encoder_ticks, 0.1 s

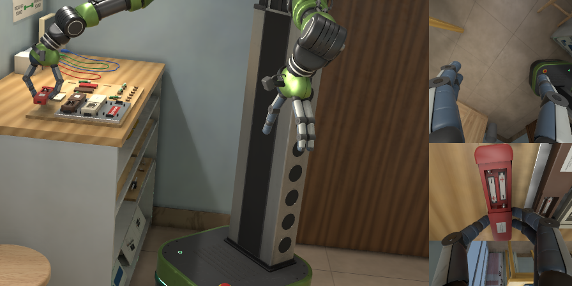R joints 6 18 51 -20 -31 -135, 624 -276 863, 10 14 -98, -83 55 0, 33, tips 0 -25 145, 12 25 146, -12 25 146. L joints 51 27 60 23 -115 33, 440 592 986, 10 7 -99, -16 -98 -9, 126, tips 0 75 145, 12 -74 147, -12 -74 147. Torso joints 840. Base. Camera 1400 1517 1413, -60 -73 -33, -79 61 10
2117,2257,2633,1816,1694,513,33,0,-25,145,12,25,146,-12,25,146,2626,2360,2734,2305,734,2420,126,0,75,145,12,-74,147,-12,-74,147,840,0,0,2048

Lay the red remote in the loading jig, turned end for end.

2117,2233,2718,1848,1635,475,18,0,-10,140,12,12,143,-12,11,142,2626,2361,2733,2305,735,2420,126,0,75,145,12,-74,147,-12,-74,147,840,0,0,2048
